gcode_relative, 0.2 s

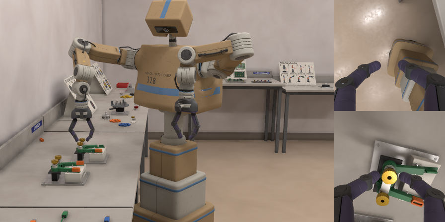R 419 -207 93, 0 -1 -100, -79 61 0, 31, tips 0 -24 146, 0 24 146. L 350 341 190, 0 0 -100, 27 -96 0, 27, tips 0 22 146, 0 -22 146. Base. Camera 1618 1303 602, -75 -63 -20, -64 77 1

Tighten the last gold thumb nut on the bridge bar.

T1 G91 G1 X-0.2 Y-0.3 Z0.6 A0.3 B0.4 C23.1 S30.2
T2 G91 G1 X0.0 Y0.0 Z0.0 A0.0 B0.0 C0.0 S27.7
